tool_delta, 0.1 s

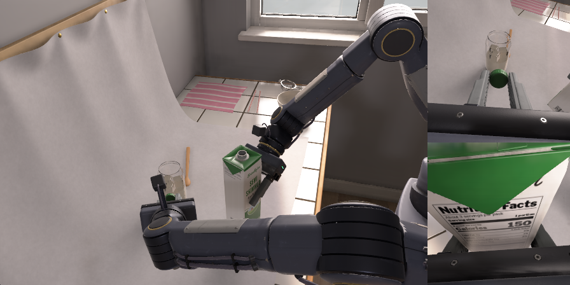R 36 618 633, -58 55 -61, -73 -1 69, 67. L -134 579 581, -13 44 89, 99 0 14, 26. Camera 769, -3 58 81, 100 5 0

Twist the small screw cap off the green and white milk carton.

R495551487489499505488 L500500500500500500487
